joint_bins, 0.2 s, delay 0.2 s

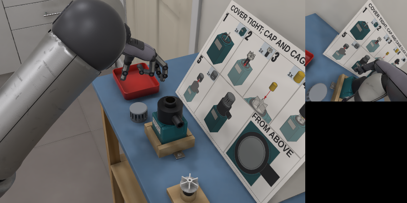R joints 131 -1 66 98 -87 -77 113, 451 118 153, 0 0 -100, 94 -34 0, 79, tips 13 -7 104, 20 82 106, 5 86 105, -8 33 56. Torso joints 705. Base. Camera 218 -509 649, 29 70 -65, 92 -38 0

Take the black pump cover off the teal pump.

127 135 119 128 132 123 141 249 128 128 128 128 128 128 128 128 128 128 128 128 128 128 128 128
